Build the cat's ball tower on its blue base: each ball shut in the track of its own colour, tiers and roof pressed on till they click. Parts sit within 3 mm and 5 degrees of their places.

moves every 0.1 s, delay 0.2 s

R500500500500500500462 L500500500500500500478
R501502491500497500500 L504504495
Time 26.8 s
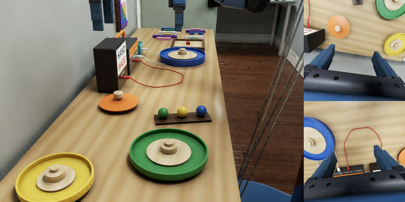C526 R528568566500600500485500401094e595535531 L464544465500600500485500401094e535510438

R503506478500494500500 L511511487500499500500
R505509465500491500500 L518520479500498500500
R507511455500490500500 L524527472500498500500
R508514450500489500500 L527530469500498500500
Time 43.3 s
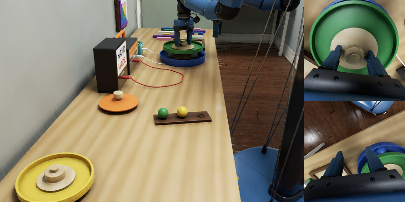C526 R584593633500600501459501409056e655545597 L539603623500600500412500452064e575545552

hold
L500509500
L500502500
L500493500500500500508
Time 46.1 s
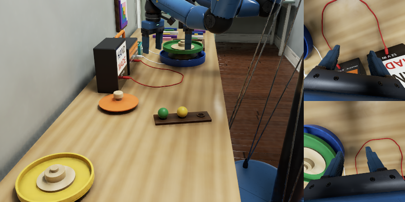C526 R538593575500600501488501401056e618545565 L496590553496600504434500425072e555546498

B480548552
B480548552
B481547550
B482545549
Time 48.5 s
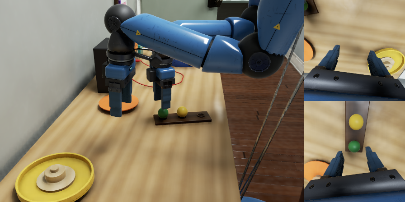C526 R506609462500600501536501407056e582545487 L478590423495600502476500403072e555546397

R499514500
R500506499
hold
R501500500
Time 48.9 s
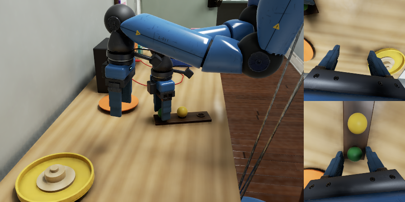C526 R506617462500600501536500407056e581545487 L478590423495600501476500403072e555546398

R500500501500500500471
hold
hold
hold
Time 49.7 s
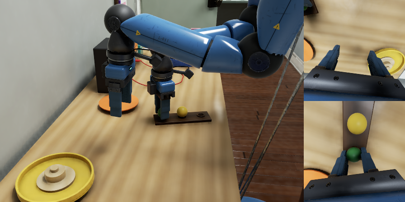C526 R506618462500600501536501407035e581545487 L478590423495600502476500403072e555546398

hold
R500500500500500500490
hold
hold
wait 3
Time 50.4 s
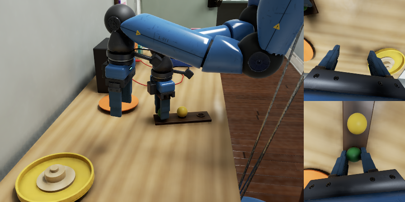C526 R506618462500600501536501407034e581545487 L478590423495600502476500403072e555546398

R500485500 L491501492501498502500
R501472503 L481503483501496504500
R505471519500505500500 L473503474501495505500
R510476538500510500500 L468504468501495505500
R514483549500512500500 L466505467501495505500
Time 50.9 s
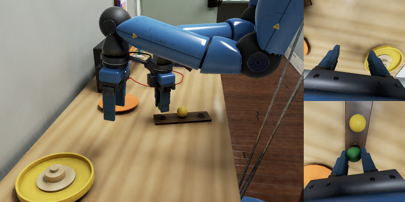C526 R507610464500600500535501406034e582546487 L472591418491600502480500402072e554545397

R515490553501513499500 L466506467500494505500
R515493555501514499500 L465507465500494506500
R515494554500515500500 L465508464500494506500
R516495553501515500500 L466510464500495506500
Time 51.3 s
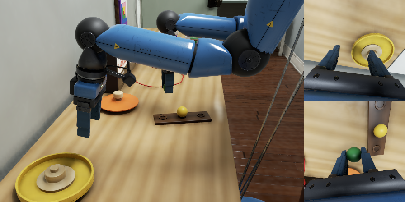C526 R512603485500600500516500401034e591548493 L457594403483599503488501401072e547543394

R517496553501515499500 L469511467500495505500
R517496554501516499500 L476512475500496504500
R516495554501516500500 L484512484499498503500
R517495554501516500500 L493508493
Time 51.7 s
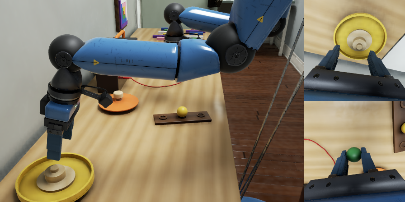C526 R519601508500600500493500400034e598548495 L443599388476597502496501400072e538540390

R518496554501516500500 L498502499
R517496554501516500500
R516496554500517499500
R515495554500517499500
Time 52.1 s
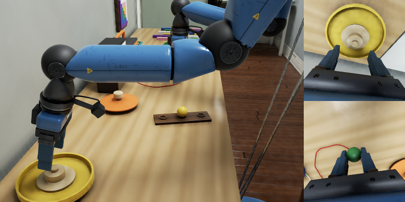C526 R527599532500600500470500405034e599548497 L440601386474597501497500400072e534538388

R514495553501516500500
R514495553501516500500
R515495553501516499500
R516496553501516499500
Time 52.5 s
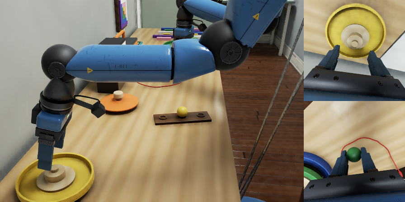C526 R533597555500600500447500415034e594548503 L440601386474597501497500400072e534538388

R515496553500515500500
R515496554500515500500
R515496554501515500500
R515496554501514500500
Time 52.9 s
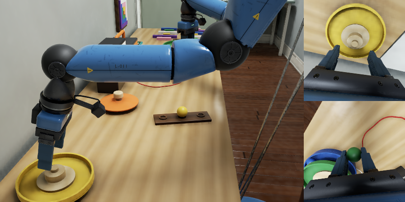C526 R540595578500600499428500430034e589545514 L440601386474597501497500400072e534538388

R515497552501513500500
R512499542501512500500
R508501529500509499500
R504501515500505499500
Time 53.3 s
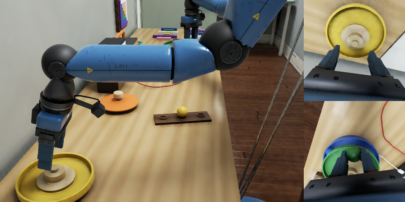C526 R546594601500600500415500447034e585539530 L440601386474597501497500400072e534538388

R502500504501502500500
hold
hold
hold
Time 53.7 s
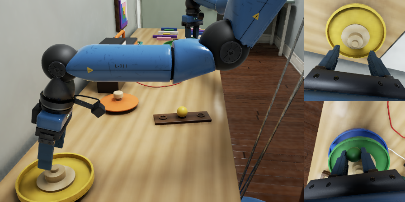C526 R548594607501600500412501453034e584536536 L440601386474597501497500400072e534538388

hold
L500510501
R499501500 L500520501
R499511500 L500524500
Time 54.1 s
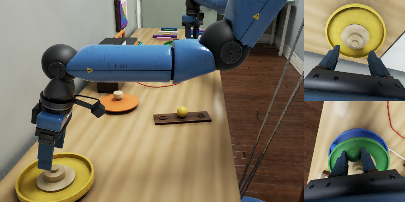C526 R548594607501600500412501452034e584536535 L440602386474597501497500400072e534538388

R499520499 L500524499
R500519499 L501520500
R501514499 L501513500
R501507500 L500506500
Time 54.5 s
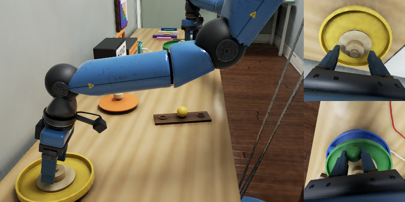C526 R547600607501600500412501452034e584536536 L440613386475597501497500400072e532537388

hold
hold
R500500499500500500514 L500500500500500500464
L500500500
hold
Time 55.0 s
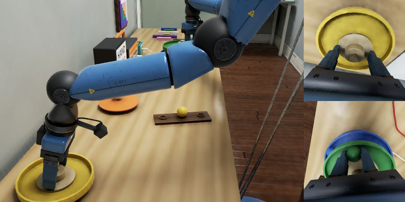C526 R547603607501600500412501452034e584536536 L440615386474597501497500400072e531536388

hold
hold
hold
hold
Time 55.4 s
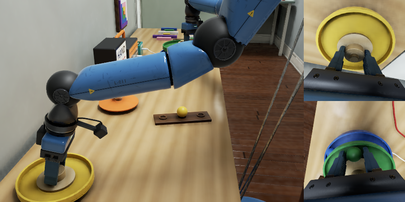C526 R547603607501600500412501452048e584536536 L440615386474597501497500400047e531536388

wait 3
L500500499
hold
hold
R500486500 L501488499
R500473497500499500508 L503476501
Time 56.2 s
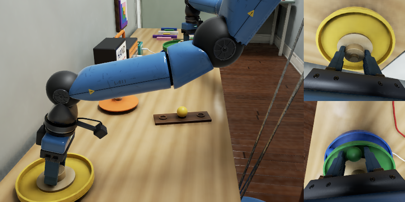C526 R547603607501600500412501452048e584536536 L440615386474597501497500400046e531536388

R497473481500495500500 L510469511500501501500
R495480462499491500500 L519468521501504500500
R494489451499488500500 L525471528500505500500
R492496447500486500500 L528476532500506500500
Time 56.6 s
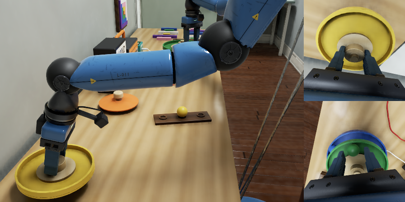C526 R547594603501600501414501450048e584538533 L441607388474597501496500400046e536539389

R492501446500485500500 L531481534500506500500
R492502446499485500500 L531483536501506500500
R491503447499485500500 L532484536501506500500
R490504448499484500500 L532485536500507499500
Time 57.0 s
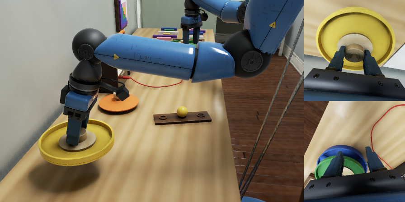C526 R543592581500600501425501433056e589545516 L454596401474596503488500401046e549544393

R491505447499484500500 L533486536500507499500
R492504446499483500500 L532486536501507500500
R492503445500483500500 L531486536501506500500
R491503446500484500500 L529486535500506500500
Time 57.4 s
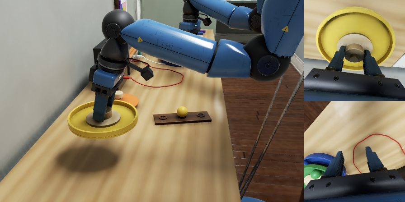C526 R539593558501600501443501418056e596548503 L468589416475597505478500402046e559547395

R490504446499483501500 L524489529500506500500
R490504447499483501500 L517492521500505499500
R490504447499484500500 L509496512501503499500
R490503447499484500500
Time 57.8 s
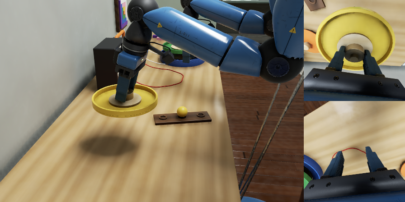C526 R535594534500600501466501406056e604549495 L480583431475596508469499405046e566548395

R490503447499483500500
R491504446499483500500
R490504446499484500500
R488504446499485500500
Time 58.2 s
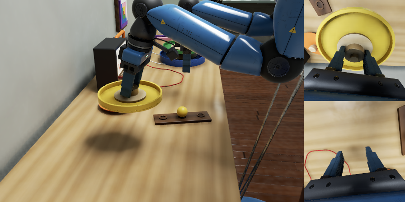C526 R531596511500600501490501400056e608549494 L483583434476597509467501406046e566548396

R488504445499485500500
R490504445499485500500
R491506447499485501500
R492509450499487500500
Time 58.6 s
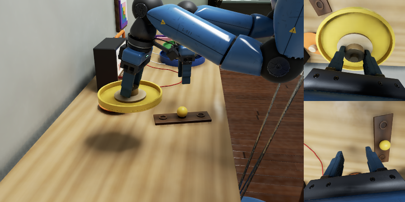C526 R526598487501600501514501401056e605549495 L483582434476597509467500406046e566548396

R494511461499490500500
R496512475499493500500
R498509488
hold
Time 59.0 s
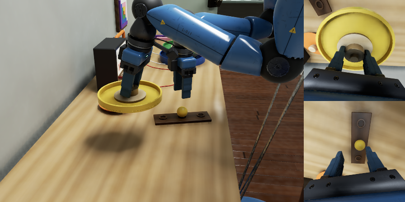C526 R523601467500600501533501406056e598548492 L482583434476597509467501406046e566548396

hold
hold
R500510499
R500521499
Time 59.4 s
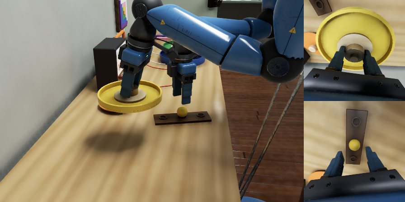C526 R522604464500600501536500407056e597548491 L482583434476597509467501406046e566548396

R501525500
R501524501
R501520501
R500514500
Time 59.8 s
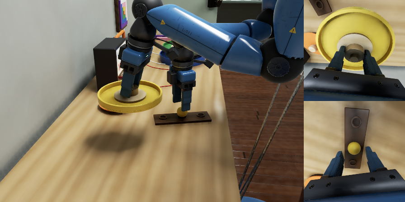C526 R522611464500600501536500407056e597548491 L482583434476597509467501406046e566548396

R501507500
hold
hold
R500499500500500500471
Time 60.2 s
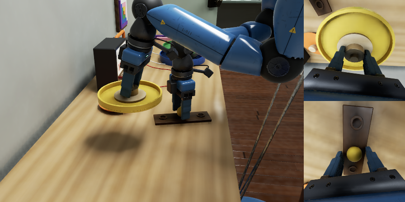C526 R522618464500600500536500407056e596548491 L482583434476597509467501406046e566548396

hold
hold
hold
hold
hold
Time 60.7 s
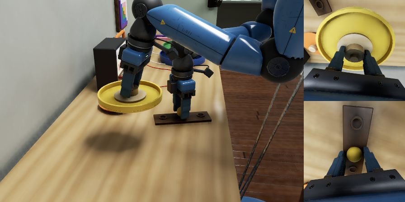C526 R522618464500600500536500407039e596548491 L482583434476597509467501406046e566548396

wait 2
R500488500500500501490
R500477499
R500474499
R500478500500501499500
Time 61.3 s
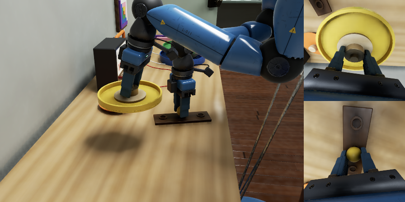C526 R522616464500600500536500407035e597548492 L482583434476597509467501406046e566548396

R500487500
hold
hold
hold
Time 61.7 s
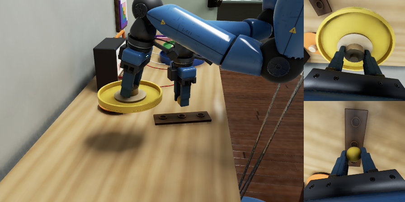C526 R523607464500600500535500406034e597548492 L483583434476597509467501406046e566548396

hold
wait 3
B500496496
B501488489
B502478481
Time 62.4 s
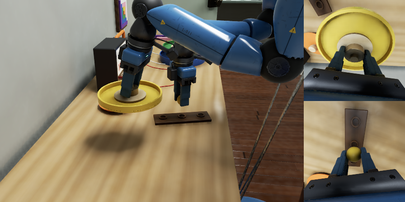C526 R522607464500600500535500406034e597548492 L482583434476597509467501406046e566548396

B503469473
B503461466
R501500504499500501500 B503454460
R501499502 B503449454
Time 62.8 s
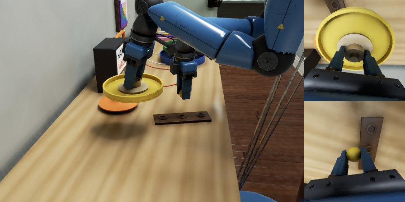C526 R526607480500600501528501404034e602548501 L484583452477597511460501408046e565548407

B503445450
B503441447
B503438445
B503437443
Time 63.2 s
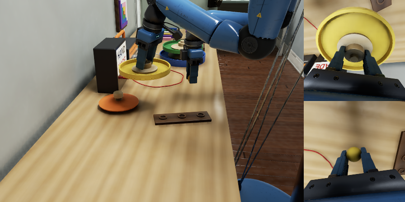C526 R538606515500600500514500401034e616548523 L493583494478597514448501415046e566548435

B503438443
B503440445
B503442448
B503447453
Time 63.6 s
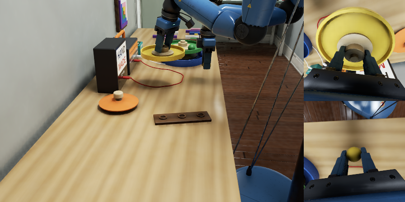C526 R560607553500600500497500400034e637548548 L511583541481597517434500425046e573548469

B503453458
B503460463
B502467470
B502475477
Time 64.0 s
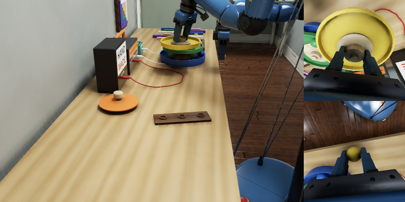C526 R582606581499600500483500402034e658548566 L532583576483597520424500435046e584548498

B502483485
B501493493
hold
hold
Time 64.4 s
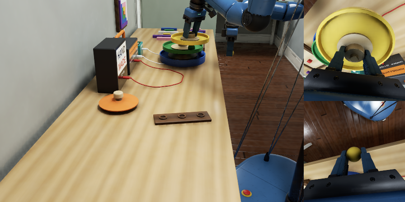C526 R593606593499600500477500403034e670548574 L543582590485597521420500440046e591548511

hold
hold
hold
L496499512500502500500
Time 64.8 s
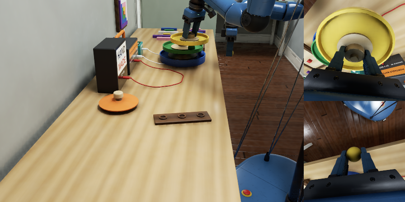C526 R592606592500600501477501403034e670548574 L542583589485597521420501440046e591548511

L489500523500504500500
L483500534500505500500
L480501542500506500500
L479502544500506500500
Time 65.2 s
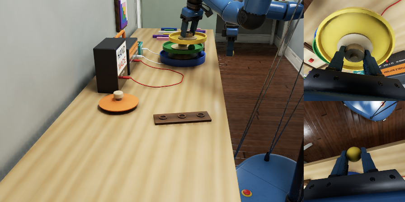C526 R593606592500600500477500403034e670548574 L540583596486597521418501443046e588547516

L480503542501505500500
L485504533501504501500
L490504522501503501500
L495502511
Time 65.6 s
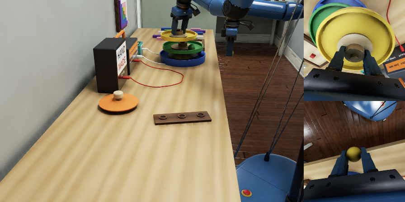C526 R592606592500600500477500403034e670548574 L530585615488597522413501450046e578541532

hold
L500499499500500500500
hold
L501499500
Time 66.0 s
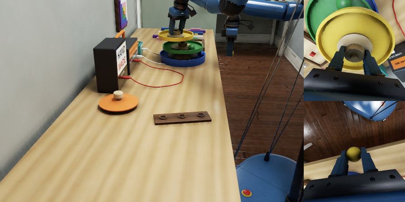C526 R592606592500600500477500403034e670548574 L528586619488597523412501452046e576538537

L506499503
L513498506
L517499508
L517500509
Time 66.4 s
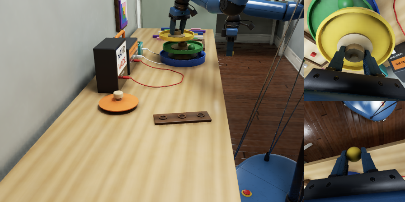C526 R592606592500600500477500403034e670548574 L530586620488597523412500452046e576538537

L514501507
L511501506
L507503503
L503503501
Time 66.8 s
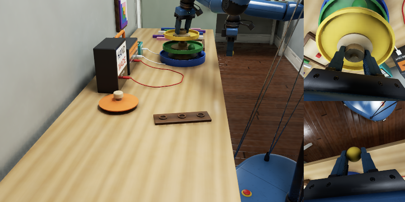C526 R592606592500600500477500403034e670548574 L537586624488597523412500452046e578538539

L501503500
L501503500
L501502500
L500502499
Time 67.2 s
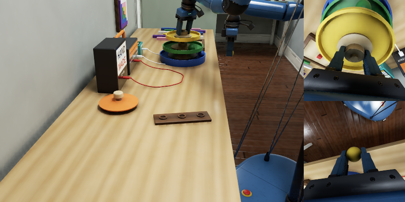C526 R592606592500600500477500403034e670548574 L538588624488597523412501452046e579538539

L500502499
L500503500
hold
hold
